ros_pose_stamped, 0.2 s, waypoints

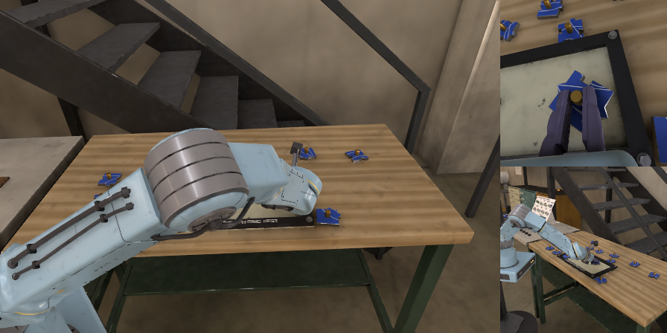R 684 -24 80, 53 66 -54, 77 -63 -1, 13. Base. Camera 178 -485 594, 54 63 -56, 75 -66 -3
pose: {position: {x: 0.6842, y: -0.0242, z: 0.0805}, orientation: {x: -0.794, y: -0.374, z: -0.432, w: 0.209}}
gripper: {position: 0.0129}
base: {forward: 0.0000, left: 0.0000, turn_left: 0.000}

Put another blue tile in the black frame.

pose: {position: {x: 0.6341, y: 0.0075, z: 0.0805}, orientation: {x: -0.752, y: -0.452, z: -0.408, w: 0.252}}
gripper: {position: 0.0001}
